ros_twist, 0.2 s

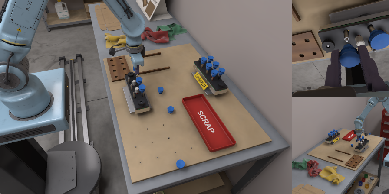R 503 58 151, 0 0 -100, 0 -100 0, 25. Base. Camera 368 -617 683, 18 66 -73, 96 -27 -2

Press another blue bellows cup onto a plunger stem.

twist: {linear: {x: 0.002, y: 0.001, z: -0.025}, angular: {x: 0.00, y: 0.00, z: 0.00}}
gripper: {position: 0.016}
cmd_vel: {linear: {x: 0.000, y: 0.000}, angular: {z: 0.00}}
